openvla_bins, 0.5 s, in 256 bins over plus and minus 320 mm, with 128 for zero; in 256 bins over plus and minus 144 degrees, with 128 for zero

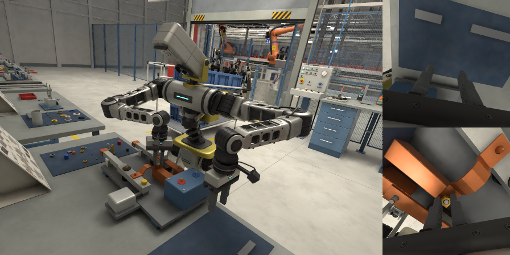R -148 159 940, -10 93 34, -97 -2 -23, 16. L 79 229 632, -10 93 34, -70 18 -69, 45. Base. Camera 588, 10 -93 -34

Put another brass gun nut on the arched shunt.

128 128 128 123 178 146 0 128 128 128 128 128 128 105 128 128 128
